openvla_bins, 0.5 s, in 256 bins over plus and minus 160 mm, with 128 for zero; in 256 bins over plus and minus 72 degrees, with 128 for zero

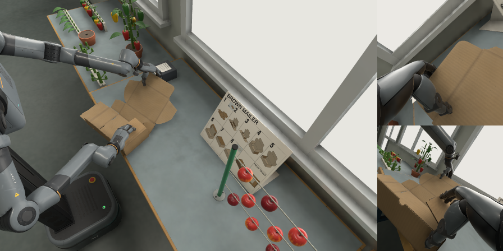R -330 64 1202, 2 17 99, 35 -93 15, 96, tips 17 -13 122, 29 108 123, 6 107 125, -18 107 121. L -212 -255 1368, -1 60 80, -87 39 -31, 76, tips 17 -1 124, 28 -93 125, 6 -93 125, -17 -93 121. Base. Camera 1895, 2 -60 -80

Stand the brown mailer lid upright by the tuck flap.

128 128 128 128 128 128 255 128 129 128 128 128 128 128 128 128 128 128 128 105 134 90 133 134 123 199 128 128 128 128 128 128 128 128 127 128 128 128 128 128 128
